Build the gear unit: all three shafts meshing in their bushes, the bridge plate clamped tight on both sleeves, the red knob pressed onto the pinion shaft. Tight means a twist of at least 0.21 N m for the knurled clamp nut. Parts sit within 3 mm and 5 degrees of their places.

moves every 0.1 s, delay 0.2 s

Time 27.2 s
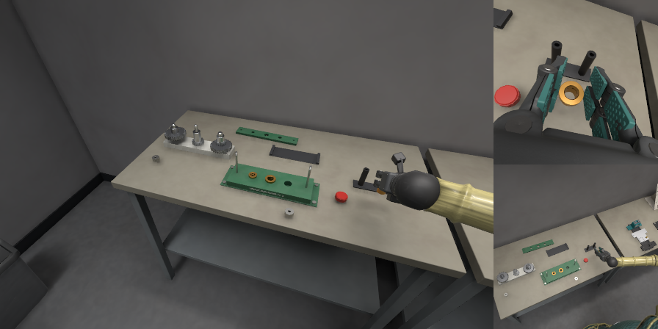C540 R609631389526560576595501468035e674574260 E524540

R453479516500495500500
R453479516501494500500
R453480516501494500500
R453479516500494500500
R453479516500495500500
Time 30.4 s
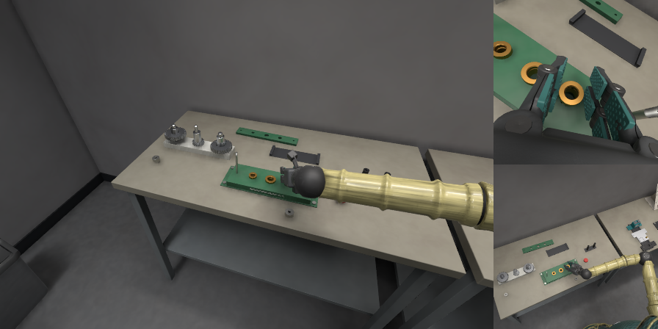C540 R539645409494561579600501507035e643584305 E524540

R500508500
hold
R500502500
hold
hold
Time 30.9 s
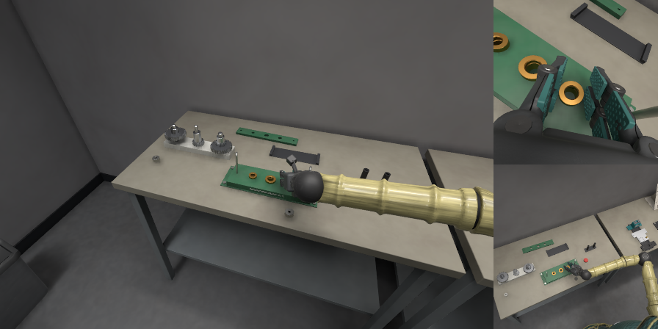C540 R539649410494560579600501507035e643586306 E524540

R500502500500500500517
hold
hold
hold
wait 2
R498493501500500500506
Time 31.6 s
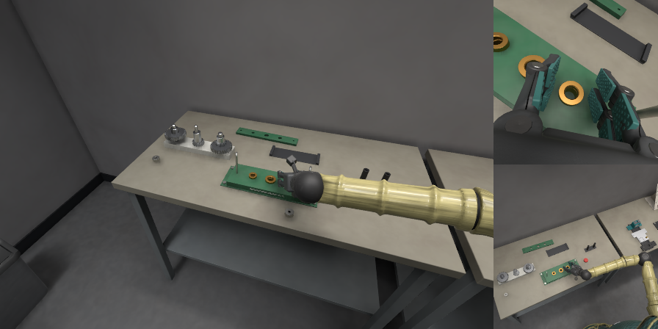C540 R539650409494560580600501507052e643587305 E524540

R494484504
R484477513500499500500
R473477520501497500500
R467476525501496500500
R466473527501497500500
